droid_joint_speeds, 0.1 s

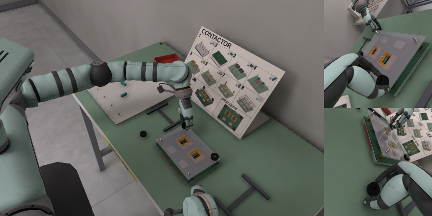R joints 61 84 -63 119 91 -45 19, 476 -239 873, 0 0 -100, 70 71 0, 26, tips 13 13 104, 13 66 106, 6 36 62. L joints 91 27 -66 43 143 -89 -44, 615 20 920, 1 0 -100, 16 99 0, 11, tips 13 -22 104, 13 -55 106, 5 -36 59. Torso joints 205. Base. Camera 211 -488 1647, 36 61 -70, 86 -51 0

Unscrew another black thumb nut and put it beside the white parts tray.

[0.00, 0.00, 0.00, 0.01, -0.01, -0.01, 0.02, 0.68, 0.000, 0.000, 0.000, 0.000, 0.000, 0.000, 0.000, 0.000, 0.000, -0.12, 0.50, -0.19, 1.03, -0.60, 1.07, 0.90, 1.00, 0.000, 0.000, 0.000, 0.000, 0.000, 0.000, 0.000, 0.000, 0.000, 0.000, 0.000, 0.000, 0.00]
